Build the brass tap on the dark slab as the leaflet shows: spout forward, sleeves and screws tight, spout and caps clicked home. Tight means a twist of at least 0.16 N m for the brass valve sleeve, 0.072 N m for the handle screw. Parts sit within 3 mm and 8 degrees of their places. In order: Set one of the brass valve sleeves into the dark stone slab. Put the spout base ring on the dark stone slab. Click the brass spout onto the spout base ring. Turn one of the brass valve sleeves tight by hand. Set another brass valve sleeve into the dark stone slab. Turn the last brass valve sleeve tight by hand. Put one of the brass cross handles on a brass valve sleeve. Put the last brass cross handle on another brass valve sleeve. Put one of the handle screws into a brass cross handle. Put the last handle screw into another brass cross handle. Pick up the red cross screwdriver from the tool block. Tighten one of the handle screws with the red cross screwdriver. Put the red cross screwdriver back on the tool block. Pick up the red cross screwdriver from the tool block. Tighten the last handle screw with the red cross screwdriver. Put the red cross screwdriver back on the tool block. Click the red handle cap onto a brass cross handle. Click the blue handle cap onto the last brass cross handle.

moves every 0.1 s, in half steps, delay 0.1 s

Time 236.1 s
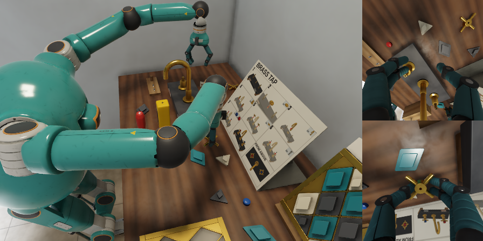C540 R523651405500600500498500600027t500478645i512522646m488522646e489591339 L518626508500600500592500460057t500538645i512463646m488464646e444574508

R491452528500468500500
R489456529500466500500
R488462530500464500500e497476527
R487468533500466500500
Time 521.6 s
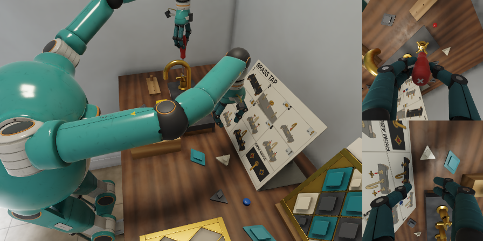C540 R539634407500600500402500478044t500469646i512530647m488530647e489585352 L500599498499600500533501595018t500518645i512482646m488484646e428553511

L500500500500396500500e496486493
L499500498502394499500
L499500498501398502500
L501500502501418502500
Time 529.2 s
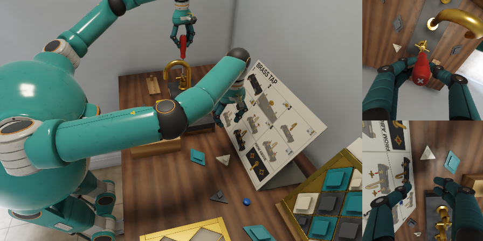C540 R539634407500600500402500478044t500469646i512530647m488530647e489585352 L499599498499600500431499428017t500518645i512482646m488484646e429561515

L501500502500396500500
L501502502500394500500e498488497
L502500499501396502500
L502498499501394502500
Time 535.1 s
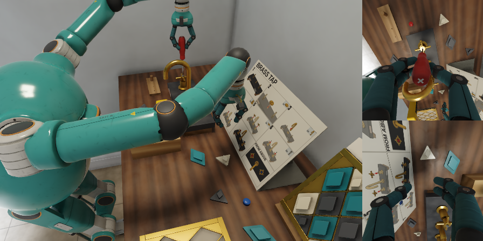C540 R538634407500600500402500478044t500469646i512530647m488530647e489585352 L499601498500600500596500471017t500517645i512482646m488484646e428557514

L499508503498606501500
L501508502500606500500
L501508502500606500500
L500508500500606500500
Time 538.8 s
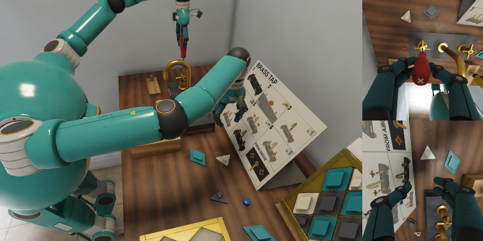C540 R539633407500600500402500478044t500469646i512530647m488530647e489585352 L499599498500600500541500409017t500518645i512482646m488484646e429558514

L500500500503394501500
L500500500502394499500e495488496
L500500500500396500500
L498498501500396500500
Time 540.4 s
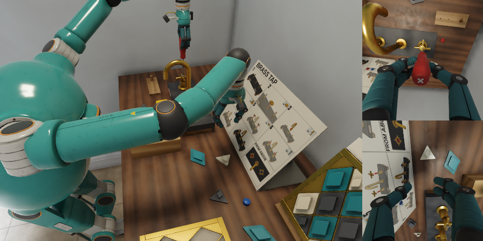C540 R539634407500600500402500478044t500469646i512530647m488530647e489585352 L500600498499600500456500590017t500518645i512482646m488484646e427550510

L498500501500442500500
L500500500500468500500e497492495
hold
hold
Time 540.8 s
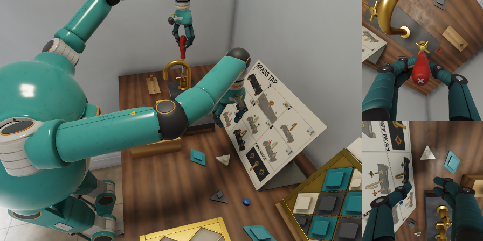C540 R539634407500600500402500478044t500469646i512530647m488530647e489585352 L499600498499600500426500568017t500518645i512482646m488484646e426549510

hold
hold
L499500503
hold
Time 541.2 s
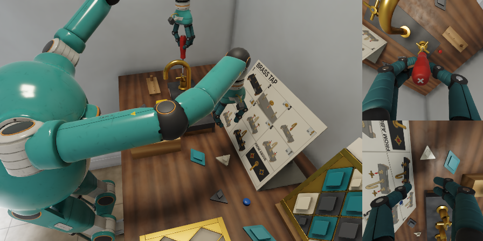C540 R539634407500600500402500478044t500469646i512530647m488530647e489585352 L499599498499600500426500568017t500518645i512482646m488484646e426549510

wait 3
L500502500
L500504500
L500506500
L500506500
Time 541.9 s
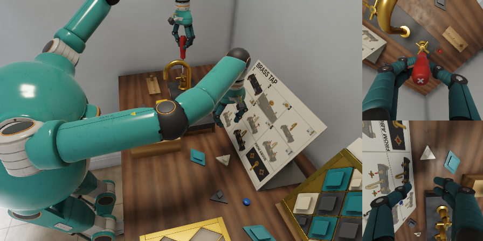C540 R539634407500600500402500478044t500469646i512530647m488530647e489585352 L499600498499600500427500568017t500518645i512482646m488484646e426549510

L500508500
L500508500
hold
L498506501
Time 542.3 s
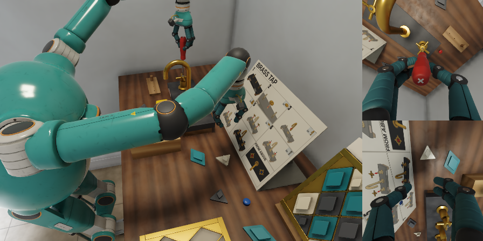C540 R539634407500600500402500478044t500469646i512530647m488530647e489585352 L499601498500600500427500568017t500518645i512482646m488484646e426550510

hold
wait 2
L501506502500522500500
L501506502500546500500
L500508500500572500500
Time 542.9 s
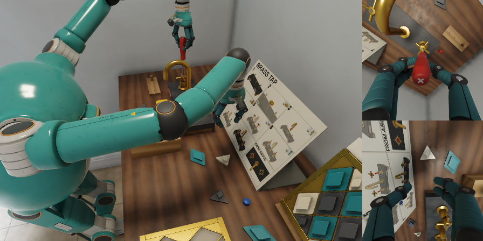C540 R539634407500600500402500478044t500469646i512530647m488530647e489585352 L499601498500600500435500576017t500517645i512482646m488484646e426550511

L500508500500594500500
L498508501501606502500
L498508501501608502500e502508503
L500508500500606500500
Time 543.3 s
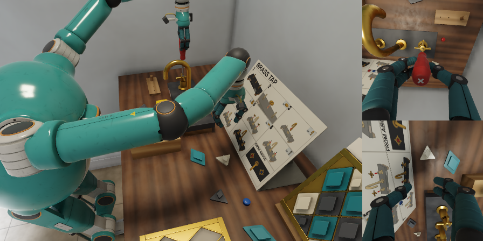C540 R538634407500600500402500478044t500469646i512530647m488530647e489585352 L499601498500600500499500600017t500517645i512482646m488485646e427552512

L500508500500606500500
L498508501501606502500
L498508501499606503500
L498508501498606501500e500508504
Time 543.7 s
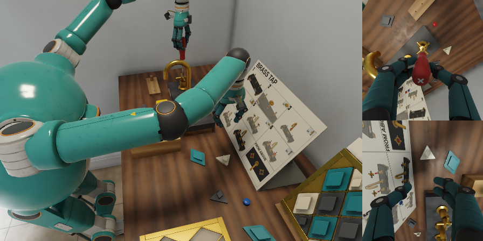C540 R538634407500600500402500478044t500469646i512530647m488530647e489585352 L499601498500600500570500571017t500517645i512482646m488485646e427555513

L499508503500606500500
L498508501500608500500
L500508500500606500500
L501508502500606500500
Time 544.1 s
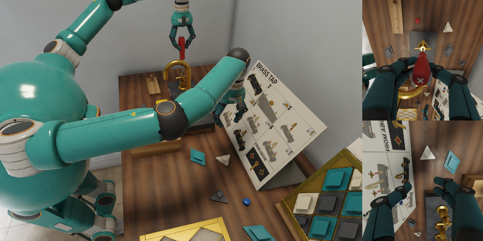C540 R538634407500600500402500478044t500469646i512530647m488530647e489585352 L499601498500600500600500500017t500517645i512482646m488485646e427557514

L499508503501606502500e502506503
L501508502499606503500
L501506502498608501500
L501508502500606500500
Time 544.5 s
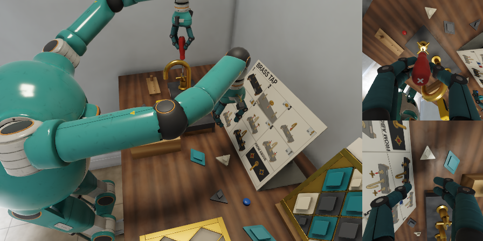C540 R539634407500600500402500478044t500469646i512530647m488530647e489585352 L499601498499600500570500429017t500517645i512482646m488485646e428558515

L500506500500606500500
L500508500498606501500e501506502
L501508502498606501500
L501508502500606500500
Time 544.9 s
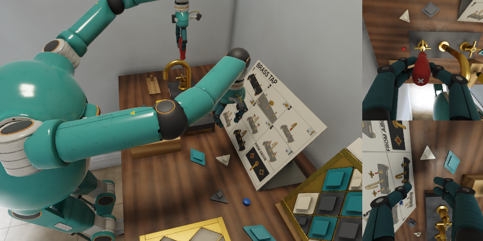C540 R538634407500600500402500478044t500469646i512530647m488530647e489585352 L499601498500600500499500400017t500518645i512482646m488485646e428560515

L501508502500608500500
L500508500498606501500
L500508500499606503500e500504500
L498508501500608500500
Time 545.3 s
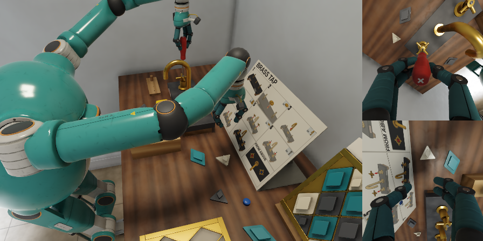C540 R539634407500600500402500478044t500469646i512530647m488530647e489585352 L499601498500600500428500431017t500518645i512482646m488485646e429561515

L498508501500602500500
L499508503499584503500
L501508502499562503500
L500508500500534500500
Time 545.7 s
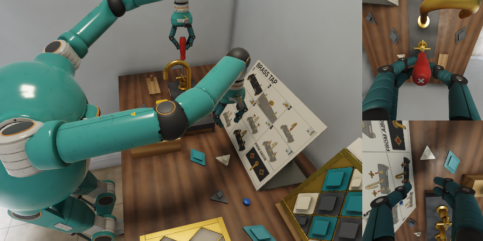C540 R538634407500600500402500478044t500469646i512530647m488530647e489585352 L499601498500600500400500491017t500518645i512482646m488485646e429563516

hold
hold
L501508502499502503500
hold
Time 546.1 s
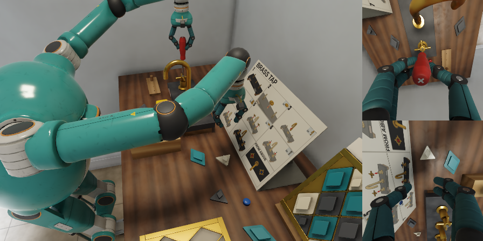C540 R538634407500600500402500478044t500469646i512530647m488530647e489585352 L499601498500600500400500500017t500518645i512482646m488485646e429563516

hold
L500504500
L500502500
L500498500
L500492500
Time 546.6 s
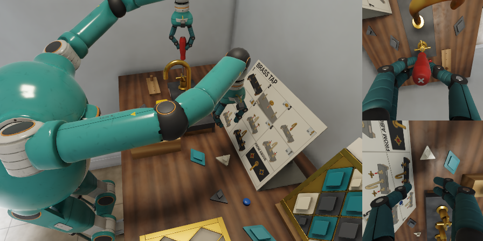C540 R539634407500600500402500478044t500469646i512530647m488530647e489585352 L499601498500600500400500501017t500518645i512482646m488485646e429563516

L500490500
L500492500500496500500
L500496500500478500500
L500500500500454500500
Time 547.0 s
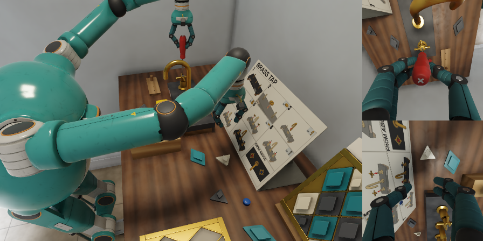C540 R539634407500600500402500478044t500469646i512530647m488530647e489585352 L499599498499600500400499498017t500518645i512482646m488485646e430562515

L500500500500426500500e496490498
L500500500501406502500
L500500500501398502500
L503498501502396499500
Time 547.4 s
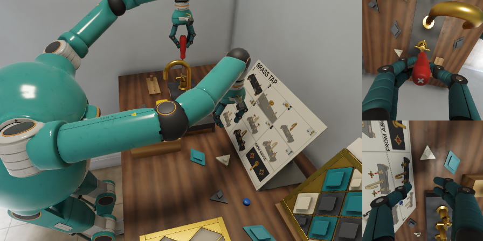C540 R539634407500600500402500478044t500469646i512530647m488530647e489585352 L499599498499600500418499442017t500518645i512482646m488485646e429561515

L503500501502396499500
L500500500500396500500e496488498
L500500500500396500500
L502500499500396500500
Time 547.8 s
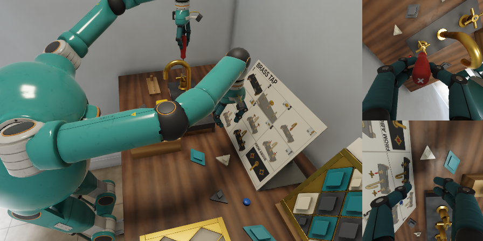C540 R539633407500600500402500478044t500469646i512530647m488530647e489585352 L499599498499600500483500401017t500518645i512482646m488485646e429559514

L502504499501394502500
L502500499502396499500
L500498500502396499500e495488496
L498498501500394500500
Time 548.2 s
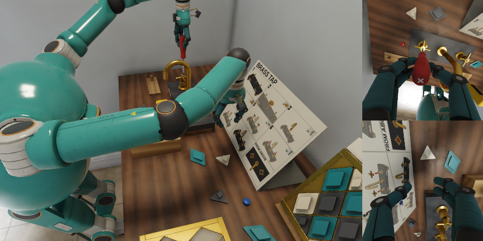C540 R539634407500600500402500478044t500469646i512530647m488530647e489585352 L499599498500600500558500419017t500518645i512482646m488485646e428558514

L500498500500394500500
L500498500500396500500
L500502500501396502500e498488497
L500500500501396502500
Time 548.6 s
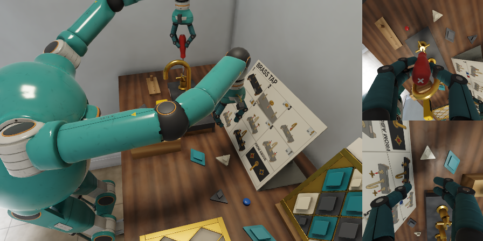C540 R539634407500600500402500478044t500469646i512530647m488530647e489585352 L499599498499600500599501485017t500518645i512482646m488485646e428556513

L502498499502394499500
L501506502501394502500
L502498499500396500500e496488493
L500500500500394500500
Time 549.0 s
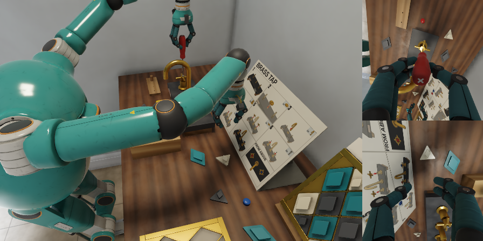C540 R539634408500600500402500478044t500469646i512530647m488530647e489585352 L500599498499600500580501560017t500518645i512482646m488485646e428554512

L498500501502394499500
L498496501502396499500
L500502500500396500500
L500500500500396500500e498488492
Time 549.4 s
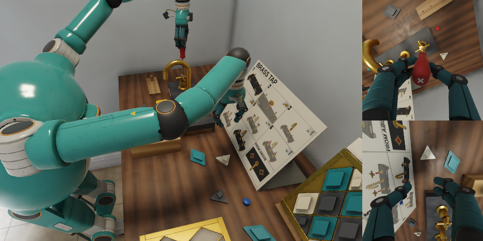C540 R539634407500600500402500478044t500469646i512530647m488530647e489585352 L499599498500600500514500599017t500518645i512482646m488485646e427552511

L500500500500394500500
L500500500500398500500
L500498500500416500500
L500502500500440500500
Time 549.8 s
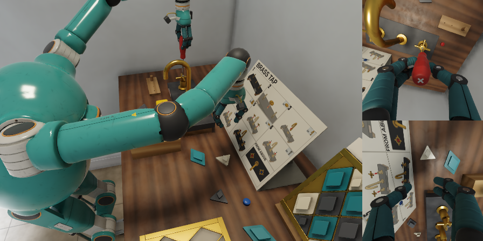C540 R539634407500600500402500478044t500469646i512530647m488530647e489585352 L499600498500600500442500582017t500518645i512482646m488485646e426550510

L500500500500468500500
hold
hold
L500500500500500500500t500477490i500522491m500516494
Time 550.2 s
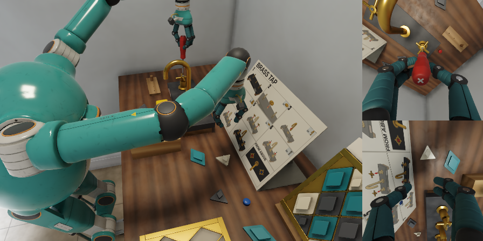C540 R539634407500600500402500478044t500469646i512530647m488530647e489585352 L499600498500600500426500568017t500518645i512482646m488485646e426550510

Lt500481492i500518493m500512495
L499500498t500484494i500516494m500510496
Lt500486495i500515495m500508497
Lt500487495i500513495m500507497
L500500500t500488496m500506498
